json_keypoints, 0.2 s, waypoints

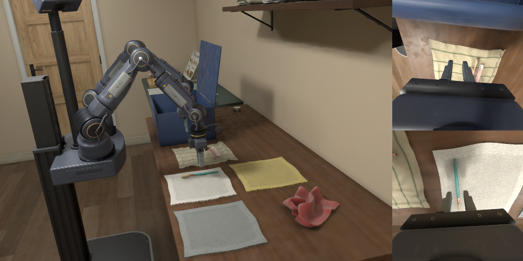R 499 -268 72, 0 0 -100, 1 -100 0, 28. L 520 69 113, 0 0 -100, 100 0 0, 23. Base. Camera 247 -1635 711, 17 93 -33, 98 -20 -8
{"right": {"points": [499.5, -268.7, 191.6, 498.8, -244.2, 71.6, 499.3, -292.4, 71.5]}, "left": {"points": [520.1, 69.1, 232.5, 541.4, 68.9, 112.5, 498.4, 68.9, 112.6]}, "base": [0.0, 0.0, 0.000]}

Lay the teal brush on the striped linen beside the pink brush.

{"right": {"points": [498.4, -269.1, 186.7, 497.5, -244.7, 66.8, 498.0, -292.8, 66.6]}, "left": {"points": [536.4, 70.3, 231.8, 557.6, 70.1, 111.7, 514.6, 70.1, 111.9]}}
